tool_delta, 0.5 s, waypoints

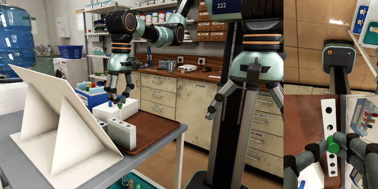R -69 180 562, -4 100 -4, -67 -6 -74, 6, tips 0 -12 145, 12 11 146, -12 12 146. L 222 163 353, 0 100 0, -80 0 60, 126, tips 0 75 145, 12 -74 147, -12 -74 147. Base. Camera 1201, 0 28 96, 100 0 0

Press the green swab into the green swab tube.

R403482463500499502494t500514494i500489496m500489496 L500500500500500500500 B500500500
